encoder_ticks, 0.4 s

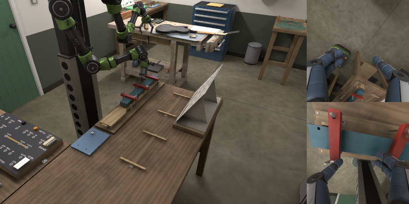R joints -50 12 91 32 -79 126, 354 200 982, 0 -1 -100, 26 -97 1, 76, tips 0 -45 146, 12 49 147, -12 48 147. L joints 98 19 111 39 -108 131, 79 701 1147, 0 0 -100, 87 50 0, 71, tips 0 45 145, 12 -43 146, -12 -44 146. Torso joints 782. Base. Camera 1129 -1088 1787, -39 72 -57, 88 48 2
1474,2184,3088,2411,1144,3483,76,0,-45,146,12,49,147,-12,48,147,3165,2265,3308,2489,822,3541,71,0,45,145,12,-43,146,-12,-44,146,782,0,0,2048

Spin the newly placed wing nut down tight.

1458,2171,3106,2405,1146,3497,79,0,-48,146,12,48,147,-12,48,147,3165,2266,3307,2489,822,3540,71,0,46,145,12,-43,146,-12,-43,146,782,0,0,2048
